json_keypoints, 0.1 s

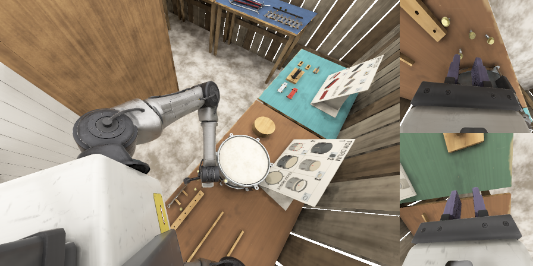R -144 -104 138, -29 -26 -92, -43 89 -12, 27. L 243 139 100, -6 3 -100, 32 95 1, 27. Base. Head 70 64. Camera 181 58 869, 15 41 -90, 94 -35 0
{"right": {"points": [-109.1, -72.9, 248.5, -133.8, -125.4, 140.9, -154.1, -83.4, 135.3]}, "left": {"points": [249.8, 134.7, 219.8, 250.1, 160.6, 100.4, 235.0, 116.4, 99.9]}, "base": [0.0, 0.0, 0.000], "head": [1.215, 1.120]}

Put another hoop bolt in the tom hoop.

{"right": {"points": [-117.1, -78.0, 244.6, -140.0, -128.4, 135.6, -161.1, -86.6, 130.8]}, "left": {"points": [251.5, 124.8, 215.1, 261.2, 145.7, 95.1, 238.3, 104.9, 95.2]}, "base": [0.0, 0.2, 0.000]}
